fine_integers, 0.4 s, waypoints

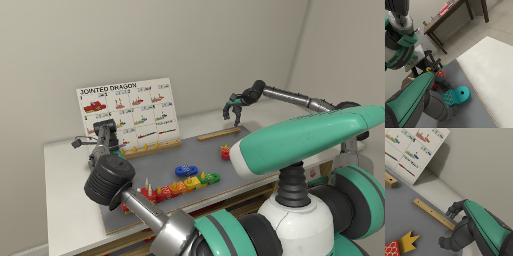R 702 -236 134, 0 1 -100, 100 5 0, 54, tips 15 12 125, 24 81 125, 6 81 125, -10 40 66, -21 39 59. L 576 332 38, 0 0 -100, 100 6 0, 36, tips 15 -20 124, 24 -70 126, 6 -71 125, -10 -40 66, -21 -39 59. Base. Camera -129 419 726, 75 -41 -53, -45 -89 6
70167,-23582,13378,-21670,-22670,-159,5367,1495,1208,12457,2408,8062,12493,590,8088,12525,-992,4035,6597,-2122,3915,5944,57565,33198,3846,21515,22829,14,3567,1486,-1963,12423,2386,-6998,12559,645,-7064,12517,-962,-3979,6617,-2130,-3921,5925,0,0,0

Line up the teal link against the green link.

70172,-23511,13376,-21636,-22733,-174,5405,1511,1171,12451,2408,8080,12494,588,8064,12520,-1007,4029,6530,-2140,3960,5910,57456,29873,5976,18465,25359,29,1853,1603,-3502,12129,2279,-6362,12348,644,-6624,12326,-962,-3979,6317,-2032,-3922,5615,-2,-1,-11
